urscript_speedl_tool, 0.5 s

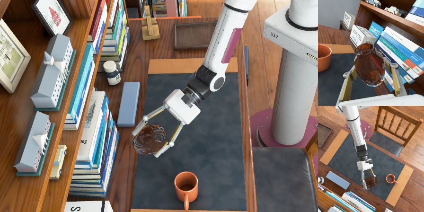R -141 1030 739, -73 31 -61, -64 -62 46, 81. Camera 1143, -8 76 65, 99 10 0

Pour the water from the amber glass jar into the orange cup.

speedl(in_tool([0.073, -0.047, 0.068, -0.02, 0.09, -0.51]), a=5)
rq_move(129)
